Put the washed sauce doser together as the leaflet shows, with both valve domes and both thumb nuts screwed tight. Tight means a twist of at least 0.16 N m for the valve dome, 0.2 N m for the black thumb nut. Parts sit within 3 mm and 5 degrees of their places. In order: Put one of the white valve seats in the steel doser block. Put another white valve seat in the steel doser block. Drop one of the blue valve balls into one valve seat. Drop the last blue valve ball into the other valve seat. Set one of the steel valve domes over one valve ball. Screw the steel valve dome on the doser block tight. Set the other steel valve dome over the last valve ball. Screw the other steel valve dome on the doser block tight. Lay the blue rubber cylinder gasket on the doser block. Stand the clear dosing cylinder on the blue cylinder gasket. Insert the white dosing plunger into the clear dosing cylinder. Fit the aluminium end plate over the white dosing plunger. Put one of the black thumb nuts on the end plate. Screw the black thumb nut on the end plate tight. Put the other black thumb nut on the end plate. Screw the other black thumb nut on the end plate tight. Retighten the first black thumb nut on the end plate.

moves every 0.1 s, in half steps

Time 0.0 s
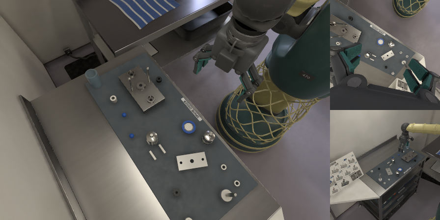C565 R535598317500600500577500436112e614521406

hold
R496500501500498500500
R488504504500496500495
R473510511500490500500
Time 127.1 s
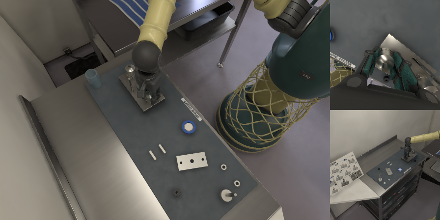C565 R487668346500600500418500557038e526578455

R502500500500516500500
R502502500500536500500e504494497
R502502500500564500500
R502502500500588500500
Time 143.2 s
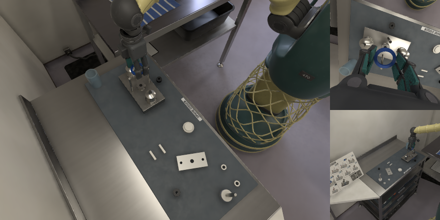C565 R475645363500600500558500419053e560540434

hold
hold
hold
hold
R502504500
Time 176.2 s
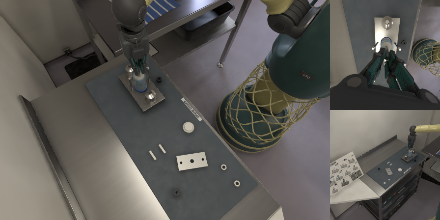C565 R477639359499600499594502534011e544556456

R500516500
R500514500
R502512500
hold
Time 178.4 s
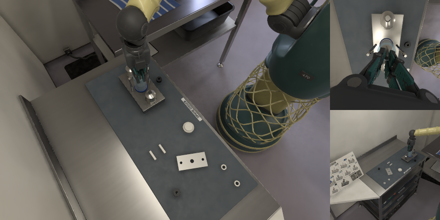C565 R477651359498600499594502534011e541559456

hold
R502502500
R500504500
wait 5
R502504500500500500514
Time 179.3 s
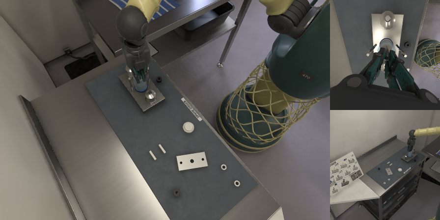C565 R477651359499600499594502534011e541559456

R502504500500500500513
hold
hold
hold
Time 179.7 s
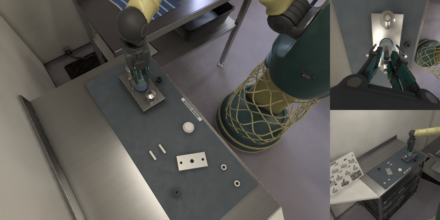C565 R477652359499600499594501534024e541559456

hold
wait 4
R500490500
R500478500500498500500
R502456500
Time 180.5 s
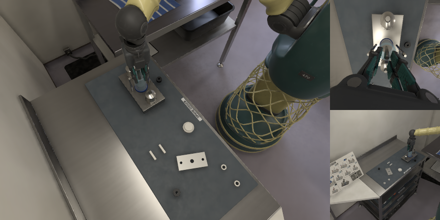C565 R477650359499600499594501535024e541559456

R504438497502496498503
R511432484502490498500
R521440466502482500505e506490485
R534470448500474500500e500496476
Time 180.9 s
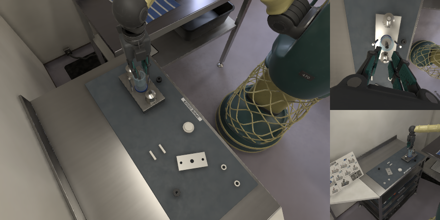C565 R479637356500600500591500542032e544556454

R546500436500468500505e496498464
R551516431500466500500e493500459
R553518428500466500504e493502457
R551516431500468498500e493504457
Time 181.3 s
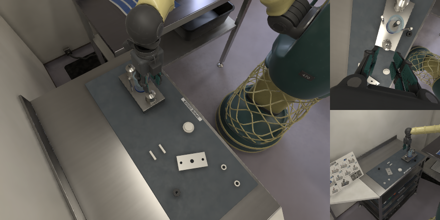C565 R489638341499600500578500563041e543555446

R547516431500468498505e492506455
R545518430500466500500e492506451
R547518427498466500505
R549518427498466500500
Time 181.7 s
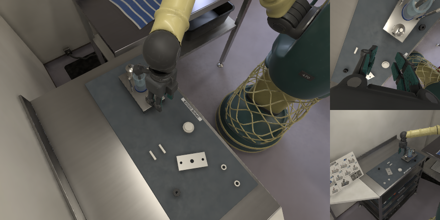C565 R499642326500600501560500580051e541556435

R551518431498466500505
R549516429500466500500
R549516427500468498505
R548516425498468498500e495516444
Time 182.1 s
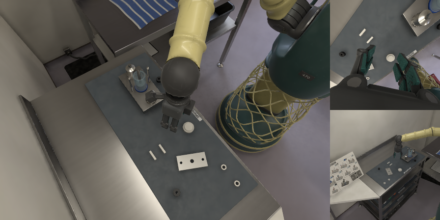C565 R510646311500600501538499592062e541558422

R549516429498466500504e495516446
R551516429498466500500
R551518427500466500505
R549522427500468500500
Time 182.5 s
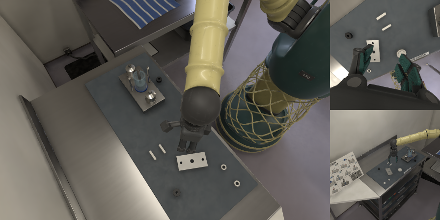C565 R520650295500600501513499599071e542561409

R543530432498468500500
R533552454498474498500
R518572475498480498500e481536471
R507584491498486500500e477538482
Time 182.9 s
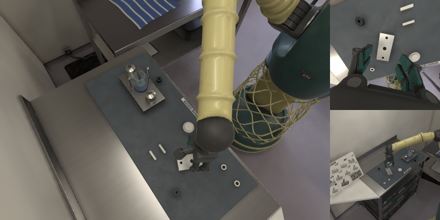C565 R527660284500600500493500600071e541566398

R498586502500488500500
R499578504500490500500
R498566502498492500500
R500546502
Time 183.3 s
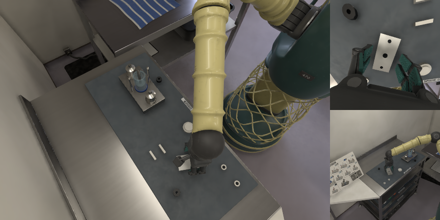C565 R527677284500600500486500599071e537573395

R500528502500498500500
R502512500500498500500
hold
hold
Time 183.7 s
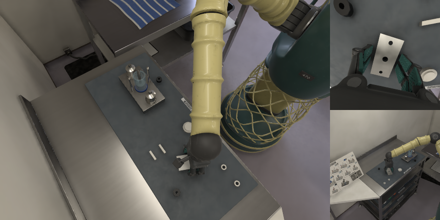C565 R527681284500600500484500599071e536574394

hold
hold
R500500500
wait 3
R502502500500500500491
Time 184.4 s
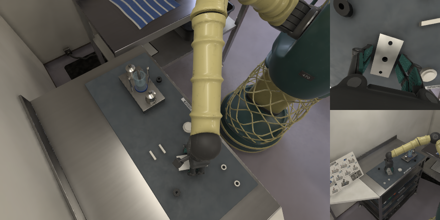C565 R527681284500600500484500599071e536574394

hold
hold
R500500500
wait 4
R502500500500500500460
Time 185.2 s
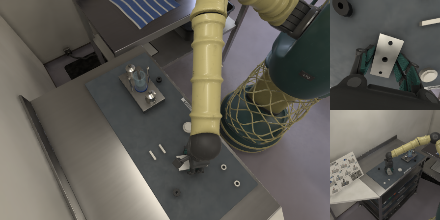C565 R527682284500600500484500599062e536575394

R502500500500500500460
R500500500500500500460
R500500500500500500490
R500500500500500500490
R500500500500500500490
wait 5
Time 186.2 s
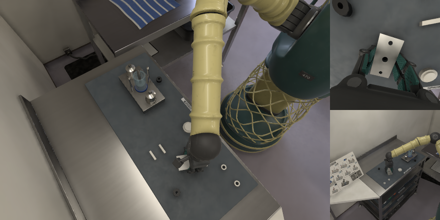C565 R527682284500600500484500599054e536575394

R502490500
R502478500
R502456500
R502440500
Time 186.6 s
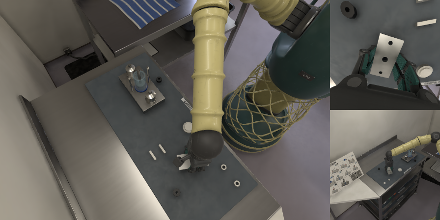C565 R527676284500600500484500599054e537573395

R502424502e509476519
R502416502e510476521
R502412502e513474518
R500412502
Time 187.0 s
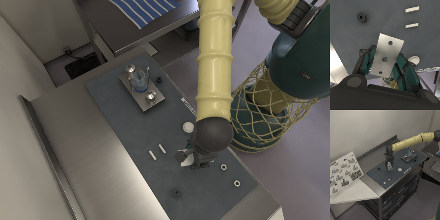C565 R527658285500600500484500599054e539567399

R492418512500498500500
R480426526500496500500
R469444546500492500500
R461462559500490500500
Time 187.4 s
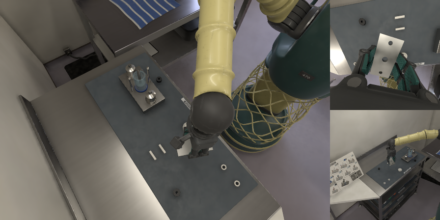C565 R522644292500600499480501598054e540562407

R456476564502488500500e480506562
R454482564502488500500e478510561
R454486564502488500500e480510562
R456482566500488500500
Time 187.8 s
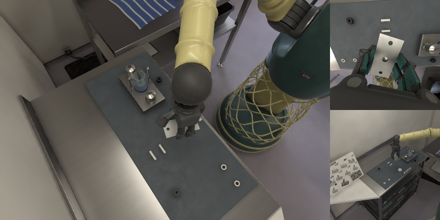C565 R512640306500600500471500596054e536564421

R459480568500488500500
R457480570500488502500
R453482573502488502500
R453484573502490500500e487518565
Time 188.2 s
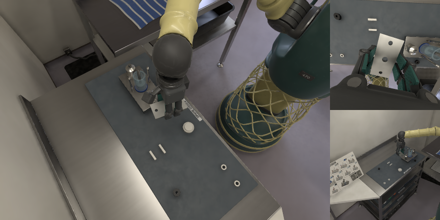C565 R502636322500600500463500593054e533566436

R453484571502490500500e486522563
R455484570500488500500
R455482568500488500500
R455480568502488500500
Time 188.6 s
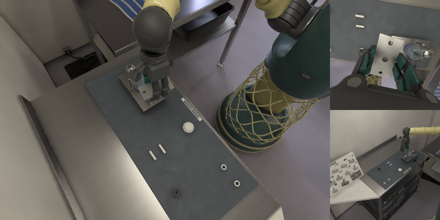C565 R492633337500600499455501589054e531570450

R455482568502488502500
R455484568500488502500
R457484568500488500500e492526552
R456486566502488500500e494526548
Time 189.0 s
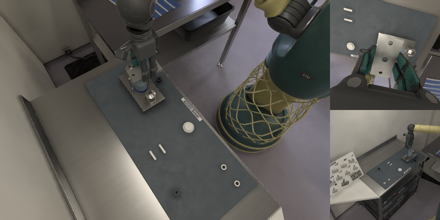C565 R482630352500600499447501585054e530575461

R456504562502490500500e493528542
R461524557502492500500
R476542537500494502500
R494552515
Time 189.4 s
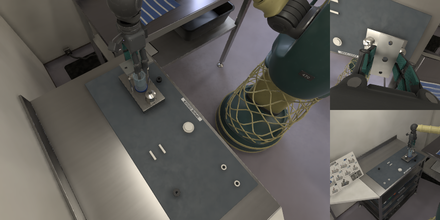C565 R475637362500600499442501582054e528581470

R502544502
R506526497
R504508499
R502502502
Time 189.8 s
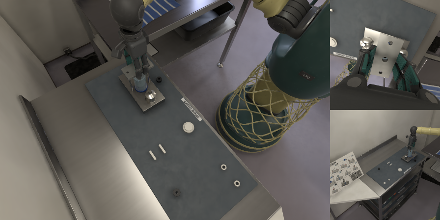C565 R475642362500600500442500582054e527583471

hold
hold
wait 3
R502498498
R502500498
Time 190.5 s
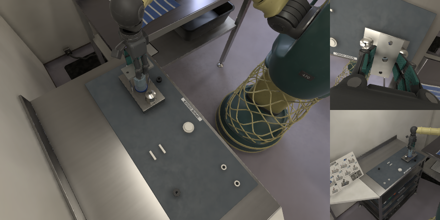C565 R475642362500600500442500582054e527584471

R502504500
R502508500
R502510500
R502510500
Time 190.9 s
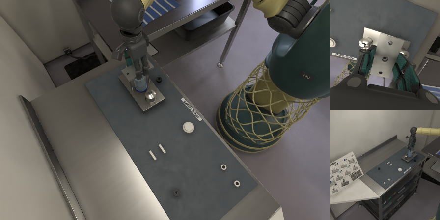C565 R475644362500600500442500582054e527584471

R502510500
R502508498
R502504498
R502502500
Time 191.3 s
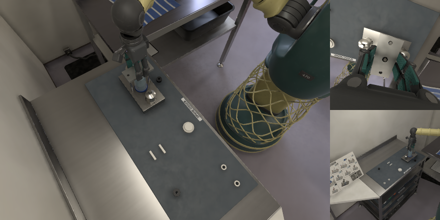C565 R475646362500600500442500582054e526585471

hold
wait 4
R502498500
R502500500
R502502500
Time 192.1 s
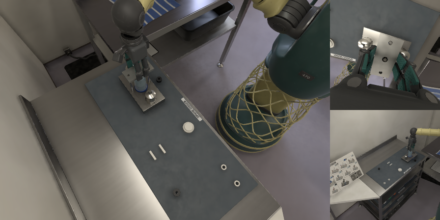C565 R475646362500600500442500582054e526585471

R500502500
R500502500
R502502500
R502502500e496508501
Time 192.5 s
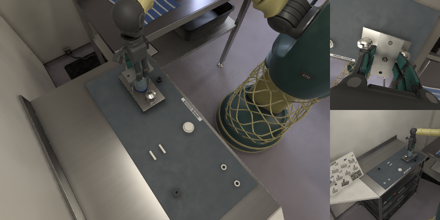C565 R475647362500600500442500582054e526585471

R502502500
hold
hold
hold
hold
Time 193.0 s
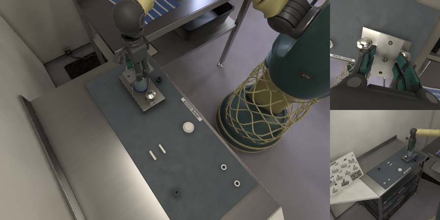C565 R475648362500600500442500582054e526586472

R502502500
R504506499
R504508499
R502508500
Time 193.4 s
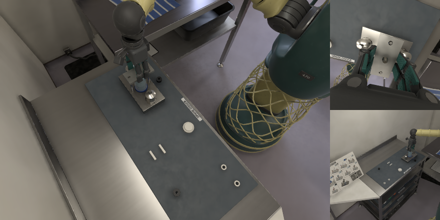C565 R476650362500600500442500582054e526587472

R500510500
R502510500
R502508500
R502508500
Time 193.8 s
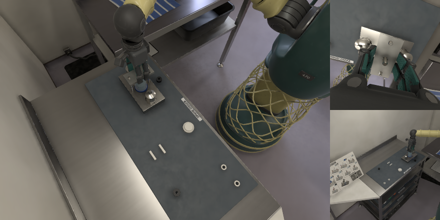C565 R475652362500600500442500582054e525587472

R502506500
R502504500
hold
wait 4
R500502500500500500514
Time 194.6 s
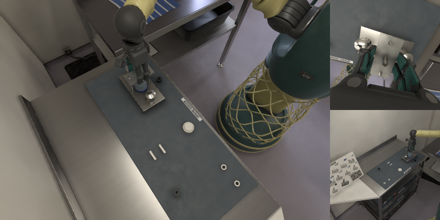C565 R475653362500600500442500582054e525588472

R500502500500500500512
hold
hold
hold
hold
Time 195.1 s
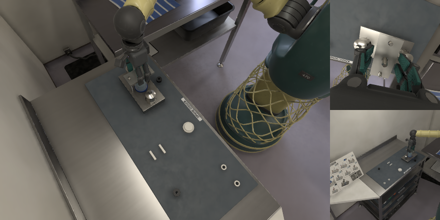C565 R475653362500600500442500582066e525588472

R502498498
hold
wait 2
R502490502
R502476502
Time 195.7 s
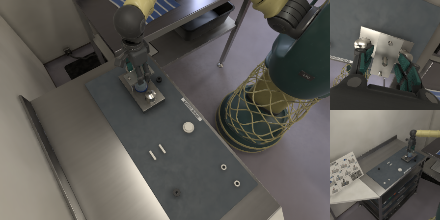C565 R475653362500600500442500582066e525587472

R504454499
R505436493
R510428478e509472478
R516434461500502500497
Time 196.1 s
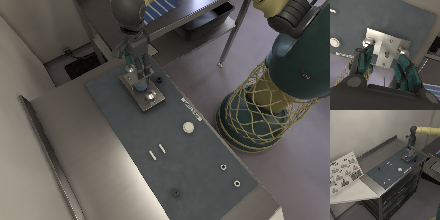C565 R476640361500600500442500582066e527583470

R522464439
R528496422502504500500
R530514414502504500500
R530518416500504500496
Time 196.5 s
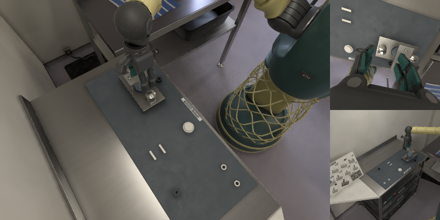C565 R482638343500600501445499583060e528576456

R533518417498504500500e497490434
R532518415498504500500e498492429
R530518412498504500500e502490425
R530516412498504500496e504492424
